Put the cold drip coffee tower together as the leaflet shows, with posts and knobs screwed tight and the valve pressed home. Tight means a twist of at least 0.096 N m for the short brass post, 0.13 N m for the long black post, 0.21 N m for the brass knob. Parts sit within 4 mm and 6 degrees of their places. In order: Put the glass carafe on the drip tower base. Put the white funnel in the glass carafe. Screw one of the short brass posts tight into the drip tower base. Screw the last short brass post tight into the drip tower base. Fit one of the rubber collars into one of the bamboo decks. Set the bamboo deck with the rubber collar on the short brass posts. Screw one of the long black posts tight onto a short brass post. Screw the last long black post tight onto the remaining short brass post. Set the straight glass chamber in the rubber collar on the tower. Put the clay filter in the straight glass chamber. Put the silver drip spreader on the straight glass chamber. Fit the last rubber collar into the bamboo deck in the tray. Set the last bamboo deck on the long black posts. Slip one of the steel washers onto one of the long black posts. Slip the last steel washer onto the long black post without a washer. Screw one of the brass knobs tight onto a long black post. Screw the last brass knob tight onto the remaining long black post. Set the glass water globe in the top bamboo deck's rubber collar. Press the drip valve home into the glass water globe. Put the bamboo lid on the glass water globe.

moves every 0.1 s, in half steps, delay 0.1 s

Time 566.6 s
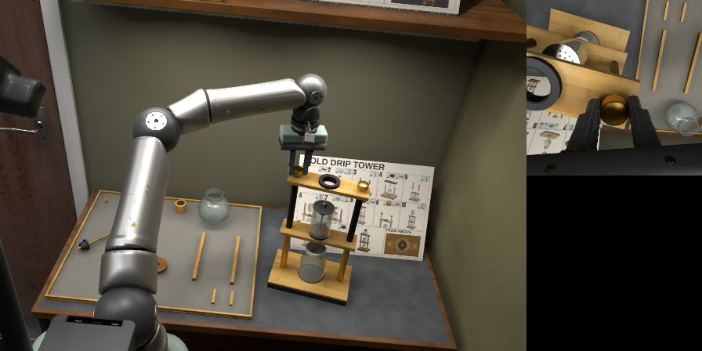C535 R540686520500600500400500497027e458641486

R501500504502586499500
R501500504502572499500e501520510
R501500504500552500500
R503500503500526500500
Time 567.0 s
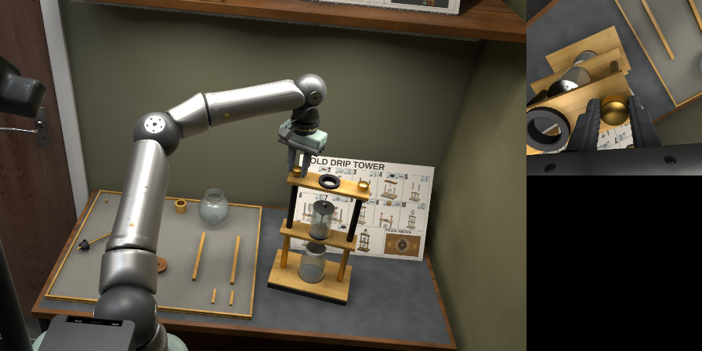C535 R540686520500600500418500557027e457645488

R503500503502508499500
hold
hold
R503500503502498499514
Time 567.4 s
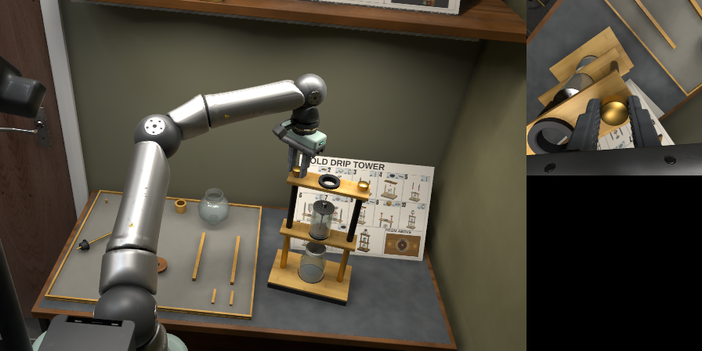C535 R539686520500600500425500567027e457646489

hold
hold
hold
R500500500500488500500
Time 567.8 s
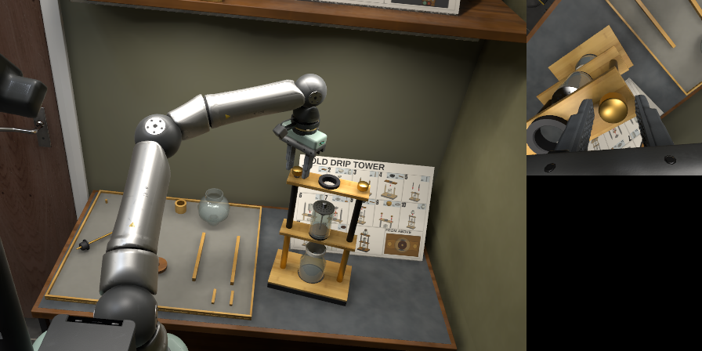C535 R540686520500600500425500566041e457646489

R500502500500468500500
R500500500500442500500
R500500500500416500500e500484492
R502500499499402498500
